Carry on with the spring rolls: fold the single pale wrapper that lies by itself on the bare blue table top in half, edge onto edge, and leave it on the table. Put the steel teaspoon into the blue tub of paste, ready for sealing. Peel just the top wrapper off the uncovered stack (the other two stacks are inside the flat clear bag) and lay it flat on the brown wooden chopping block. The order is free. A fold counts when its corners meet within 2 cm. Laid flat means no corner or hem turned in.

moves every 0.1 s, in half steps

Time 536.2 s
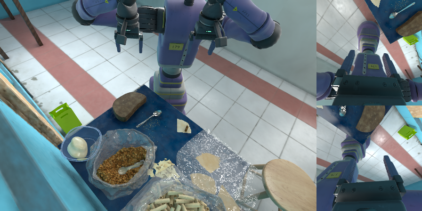C555 R481599381500600500400500495068e439578406 L543591374501600500400501495068e593569376

R503498502 L503500502500500500494
R502498497499504502500 L500504493
R502498487496510502492 L495514476500502500480e500500500
R506496472494516501500 L491526456497504500500e500494503
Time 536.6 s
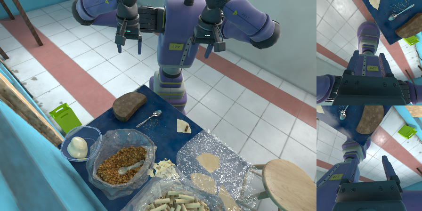C555 R481598378499600499400499500060e440577405 L542593370501600500400501496048e592569376

R509494462492522501494 L488534436497506500485e496492502
R509494454489528504500 L486540422497506500500e486492499
R509494452489530504495 L485544416496506502487e476504492
R508494449488530503500 L485544419495508504500e469520484
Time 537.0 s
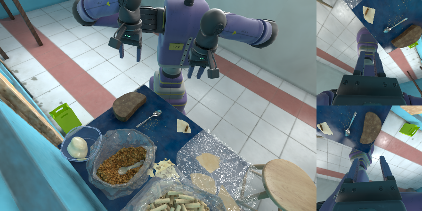C555 R483597367496600492402497521049e443575399 L539602352500600499400500500021e589568376

R508492449486530505494e520480477 L485542424494508501495e463526483
R510492450486532505500e521474478 L488534439e462522487
R509492452488532503494e522474481 L494522458496504502500
R507492450488530503500 L497512478
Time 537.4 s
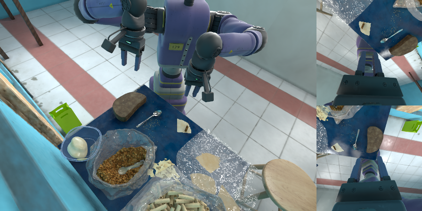C555 R484596355490598486410497544037e447570395 L536609340500600497400500504016e582572373

R508492449486530505495 L500504493
R509492452488530503500
R508494456488528503500
R505494464490522503500
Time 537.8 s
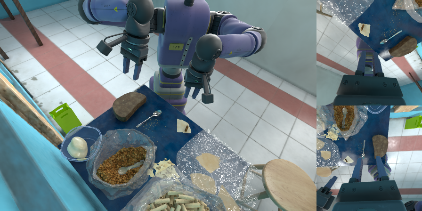C555 R486595344483597481422499563032e453567389 L536609339499600497400500505016e582573373

R504494475493514502500
R503496490496508502500
R503498500497504500503
hold
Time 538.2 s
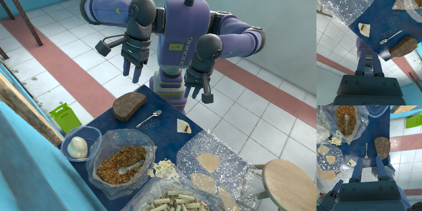C555 R486595342482596480426500567034e455566387 L536609339499600497400500505016e582573373

hold
R502498501500500500495
hold
hold
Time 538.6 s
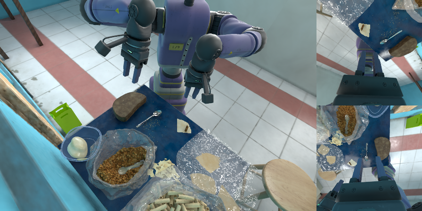C555 R486595341482596480426500567030e455566387 L536609339499600497400499505016e582573373

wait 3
R504498505 L504498505
R505498506 L502498507
hold
R502498504 L502498504
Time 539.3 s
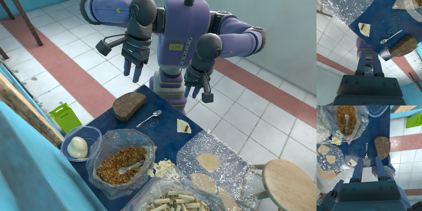C555 R486595342482596480426500567030e455566387 L536609340499600497400500505016e582573373

hold
hold
R503502502 L502502504
R502512501e504522488 L503512502e495528494
R502524501e503544482 L503526502e494550488
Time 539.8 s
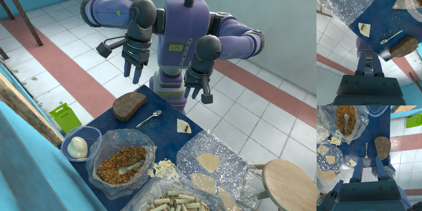C555 R486597342482596480426500567030e455568387 L536611340499600497400499505016e582575372

R502534501e503558480 L502536501e495560486
R502542501e501564478 L502544501e495566486
R500552503502500501500e500564480 L502552504500500500500e498568486
R502544504e501552486 L502544504e497556488
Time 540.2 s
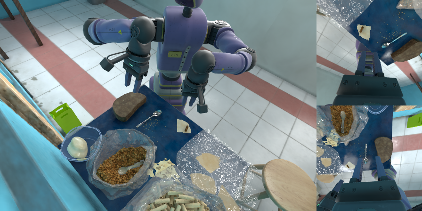C555 R486607342481596480426499567030e454581383 L536622339499600497400499505016e583589369

R503538502e501546488 L502538504e496554489
R503536502e500542490 L502536504e496550489
R500532503e500536493 L502532504e494542491
R500530503e500534493 L503530502e494542491
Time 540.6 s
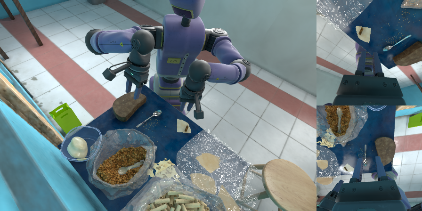C555 R486615341481596480426499567030e454590382 L536630339500600497400500505016e583600367

R503528502e500532493 L503530502e497540490
R503532502e500534493 L502534504e496544489
R502534504e500538493 L502534504e496548489
R500538503e499542492 L500540503e494552488
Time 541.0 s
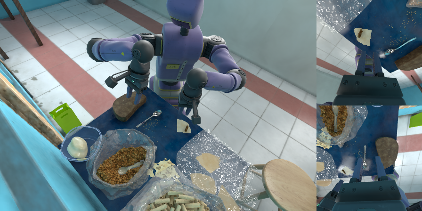C555 R486623342481596480426499567030e453598381 L536638339499600497400500505016e583609365

R500538503e499540492 L500538503e496550489
R503534502e500536493 L502534504e496546489
R503538502e500540493 L502538504e496552489
R502540504e499542492 L503540502e497552488
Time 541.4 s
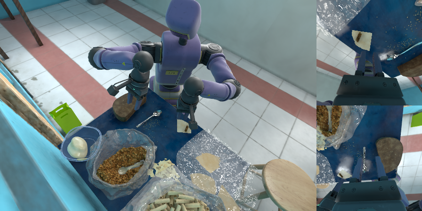C555 R486632341481596480426499567030e452607380 L536647339499600497400500504016e583621363

R502538504e499542492 L502538501e498546489
R502534504e499540492 L502534504e500540490
R502526504e500536493 L501528506e500534490
R502516504497500500500e502526494 L502516504e499524492
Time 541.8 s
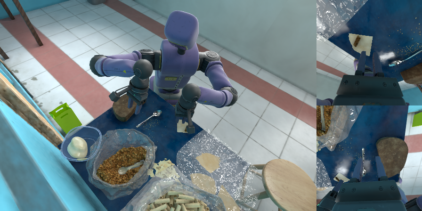C555 R486639342481596480426500567030e452615379 L536654340500600497400500505016e583630361

R500504503 L502504504
R502498504500500500500
R502500504
L502502501500500500500
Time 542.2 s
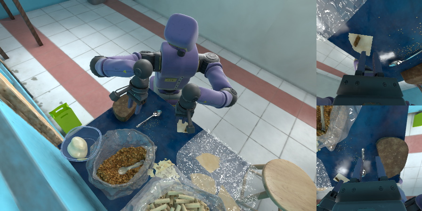C555 R486639342481596479426500567030e452616379 L536654340500600497400500505016e583631360

hold
L502502504
L502516504503498500500e504504501
L503530502e507502500
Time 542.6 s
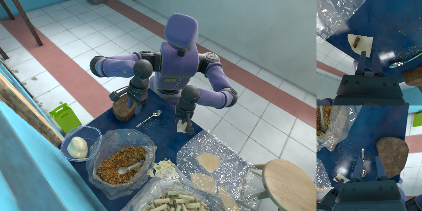C555 R486639342481596479426500567030e452616379 L536657340500600498400500504016e584631360

L503530502504498498500e509504502
L502524504503498500500e503504500
L500516503502498501500e504504501
L503512502e504502501
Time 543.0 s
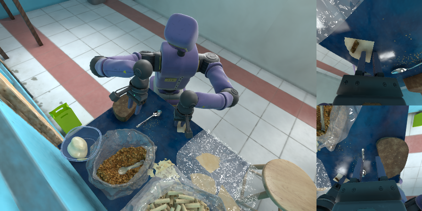C555 R486639342481596479426500567030e452616379 L536662340500600500400500502016e585631360

L503508502e500502500
hold
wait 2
L500504503500500500496
hold
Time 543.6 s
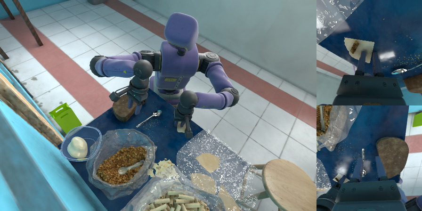C555 R486640342481596479426500567030e452616379 L536662340501600499400501502017e586631361

Le500494500
L500504503502500501505
hold
L500504503
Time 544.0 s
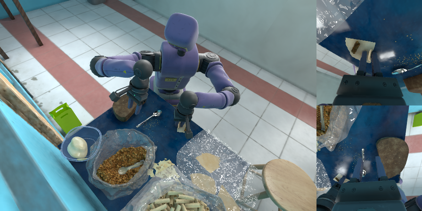C555 R486640342481596479426500567030e452616379 L537662340501600500400501502012e586629361

L500504503499500502496
hold
L500504503500502500497e502496501
Le502494501
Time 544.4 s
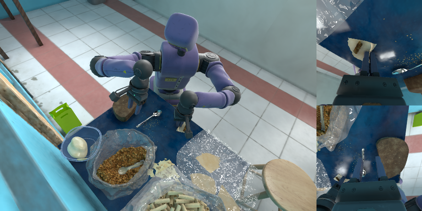C555 R486640342481596479426500567030e452616379 L537662340501600500400501503002e586629361

L500504503500500500505
Le502498501
hold
L500504503499500502495e502494501
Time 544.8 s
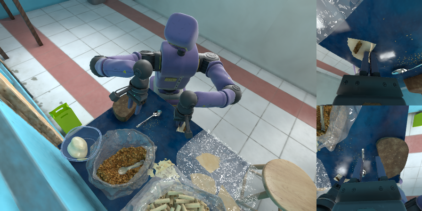C555 R486640342481596479426500567030e452616379 L536662340501600500400501503004e586627361

Le502492501
L502504504
hold
hold
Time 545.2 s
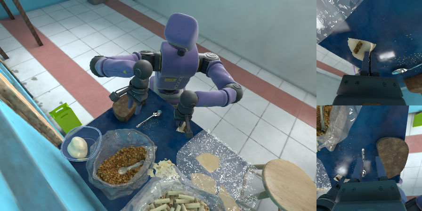C555 R486640342481596479426500567030e452616379 L536662340500600499400500502002e587625362

hold
hold
hold
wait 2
L503502502501500506500
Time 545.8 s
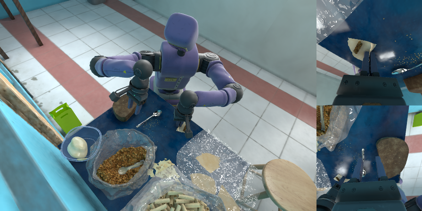C555 R486640342481596479426500567030e452616379 L536662340500600499400500502002e587625362

L504498501502500514500
L506492502502502521500
L507488500501502528500
L507484500500502533500
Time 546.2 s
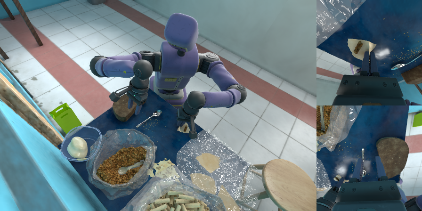C555 R486640342481596479426500567030e452616379 L537661340485599501401485503002e594628363

L507484500500502533500
L507486500500502533500
L507490500502504534500
L507494500503504532500
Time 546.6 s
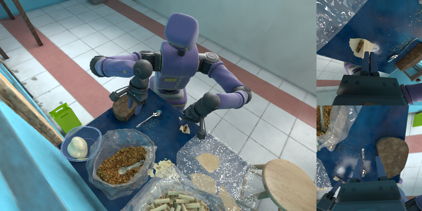C555 R486640342481596479426500567030e451616379 L539658339460592502408460505001e603633366

L507494500503504532500e531526516
L507492500502504534500
L507492500502506534500
L512496501503506532500
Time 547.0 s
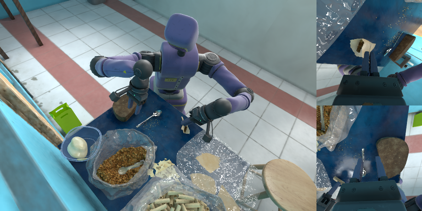C555 R486639342481596479426500567030e452616379 L540656339438579506422438507001e610639370

L514500501503508530500
L516504499502510524500
L517506498501510518500
L518508499502508511500
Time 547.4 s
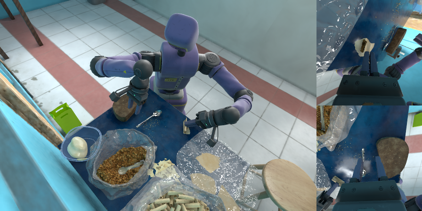C555 R486639342481596479426500567030e451616379 L543657338425565512436424511001e613645373

L518510499502508504514
L513506500500506500507
hold
hold
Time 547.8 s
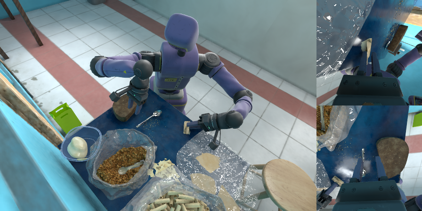C555 R486640342481596479426500567030e451616379 L546659338425564515437423513007e613646374

hold
hold
hold
hold
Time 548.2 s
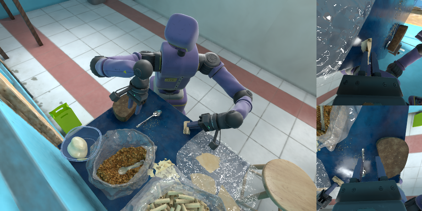C555 R486640342481596479426500567030e452616379 L546659338425564515437423513007e613646374

hold
hold
hold
hold
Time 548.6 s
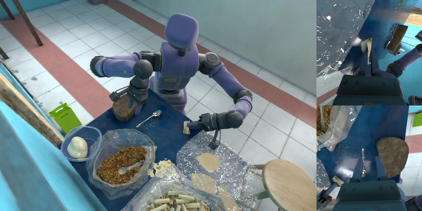C555 R486640342481596479426500567030e452616379 L546659338425564515437423513007e613646374

L499500502
hold
hold
L500498503
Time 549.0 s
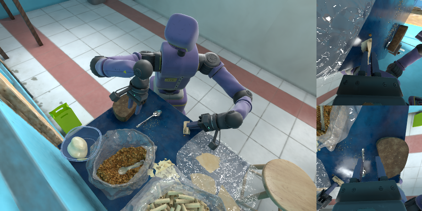C555 R486640342481596479426500567030e452616379 L546659337425564515437423513007e613646373

hold
hold
hold
hold
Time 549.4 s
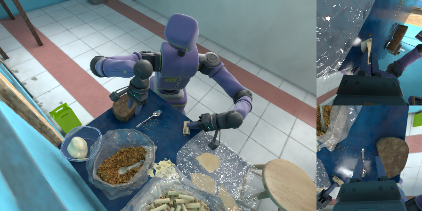C555 R486640342481596479426500567030e452616379 L546659338425564515437423513007e613646373

hold
hold
hold
hold
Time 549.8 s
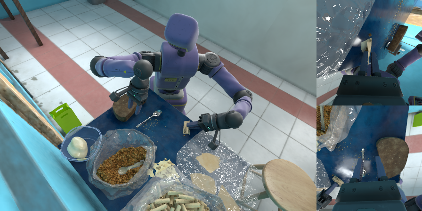C555 R486640342481596479426500567030e452616379 L546659338425564515437423513007e613646373

hold
L512486501
L521476498500500497504
L517476498497500490500
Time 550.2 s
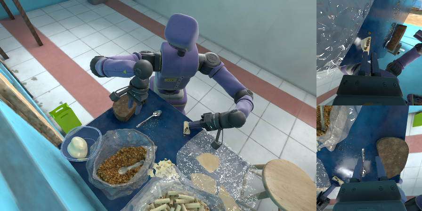C555 R486640342481596479426500567030e452616379 L548656337425565515436424513007e614645374

L506480499494500481510
L501480498492498474500
L500478500490498470506
L499480502490500467500
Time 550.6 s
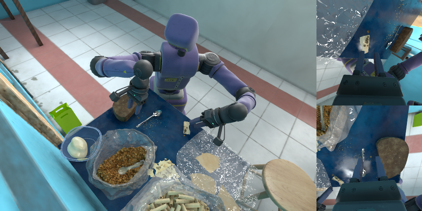C555 R486640342481596479426500567030e452616379 L549652336439578510424438516023e611638371

L500480500491500466505
L500480500490498467500
L500480500490498473500
L500484500493500480500
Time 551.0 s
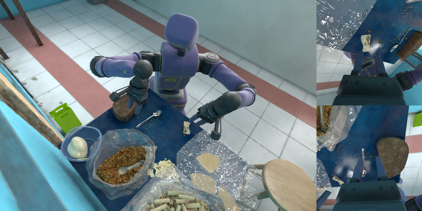C555 R486640342481596479426500567030e452616379 L549648336459591504411459519028e606629368

L500490500495500486500
L500494503498500493500
L500498503500500497505
hold
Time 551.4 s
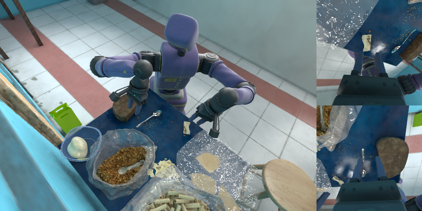C555 R486640342481596479426500567030e452616379 L549646335466594502408466520028e603627367

hold
L502498504500500500497
hold
hold
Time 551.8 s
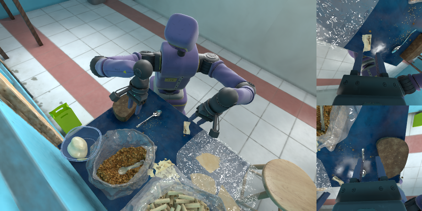C555 R486640342481596479426500567030e451616379 L549646336466594502408466520030e603627367

hold
hold
hold
hold
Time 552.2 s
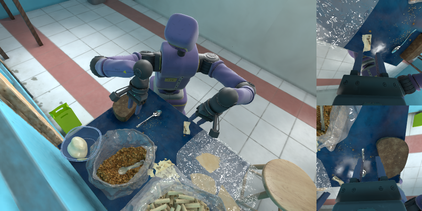C555 R486640342481596479426500567030e451616379 L549646336466594502408466520030e603627367

hold
hold
hold
hold
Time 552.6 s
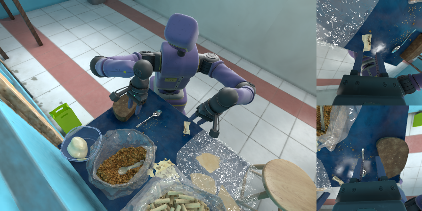C555 R486640342481596479426500567030e451616379 L549646336466594502408466520030e603627367

hold
hold
hold
hold
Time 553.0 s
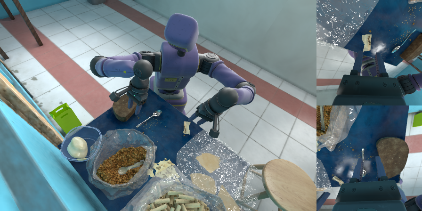C555 R486640342481596479426500567030e452616379 L549646336466594502408466520030e603627367

hold
hold
hold
hold
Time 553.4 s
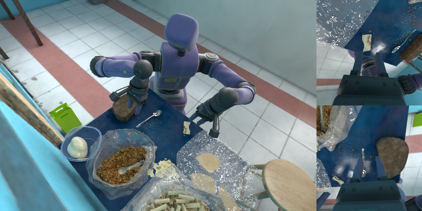C555 R486640342481596479426500567030e451616379 L549646336466594502408466520030e603627367

hold
hold
hold
hold
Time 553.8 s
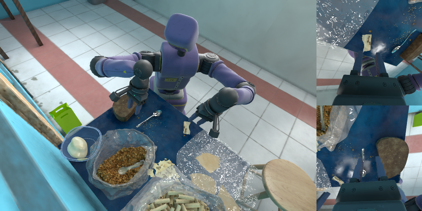C555 R486640342481596479426500567030e451616379 L549646336466594502408466520030e603627367

hold
hold
hold
hold
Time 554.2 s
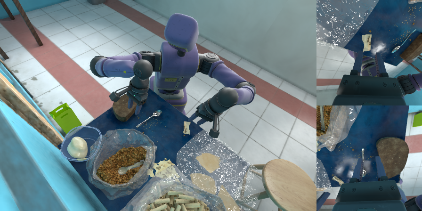C555 R486640342481596479426500567030e451616379 L549646336466594502408466520030e603627367

hold
hold
hold
hold
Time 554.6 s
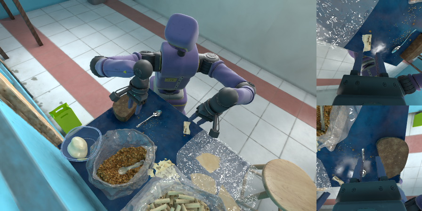C555 R486640342481596479426500567030e451616379 L549646336466594502408466520030e603627367

hold
hold
hold
hold
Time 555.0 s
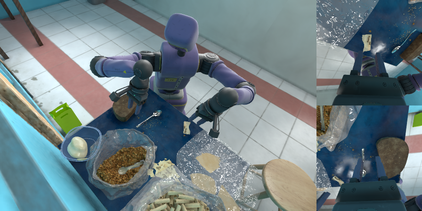C555 R486640342481596479426500567030e452616379 L549646336466594502408466520030e603627367

hold
hold
hold
hold
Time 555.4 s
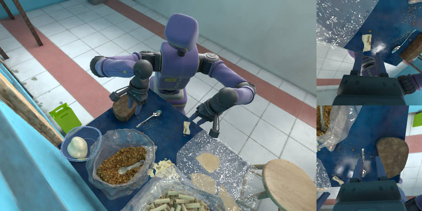C555 R486640342481596479426500567030e451616379 L549646336466594502408466520030e603627367

hold
hold
hold
hold
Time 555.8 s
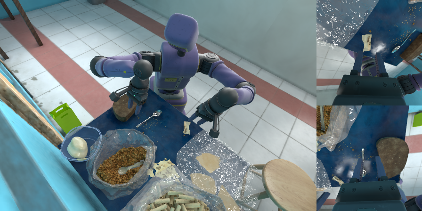C555 R486640342481596479426500567030e452616379 L549646336466594502408466520030e603627367

hold
hold
hold
hold
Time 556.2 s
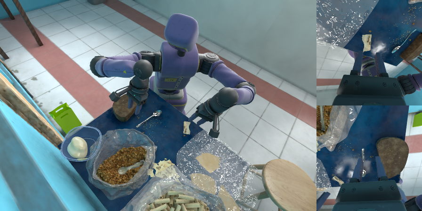C555 R486640342481596479426500567030e451616379 L549646336466594502408466520030e603627367

hold
hold
hold
hold
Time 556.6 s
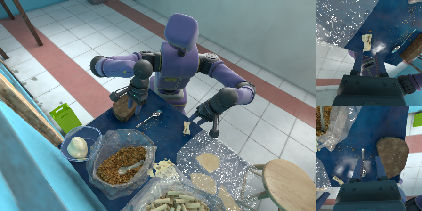C555 R486640342481596479426500567030e451616379 L549646336466594502408466520030e603627367

hold
hold
hold
hold
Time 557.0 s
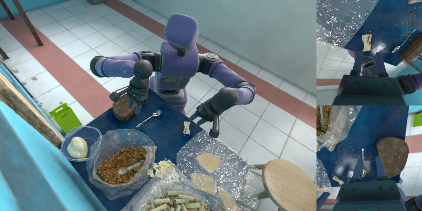C555 R486640342481596479426500567030e451616379 L549646336466594502408466520030e603627367

hold
hold
hold
hold
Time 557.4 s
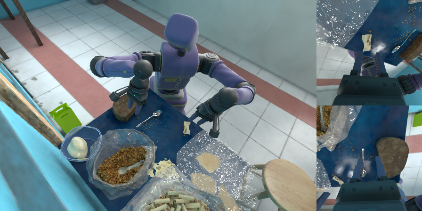C555 R486640342481596479426500567030e451616379 L549646336466594502408466520030e603627367

hold
hold
hold
hold
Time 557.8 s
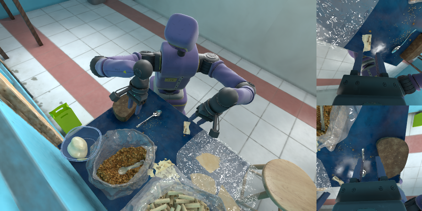C555 R486640342481596479426500567030e451616379 L549646336466594502408466520030e603627367

hold
hold
hold
hold
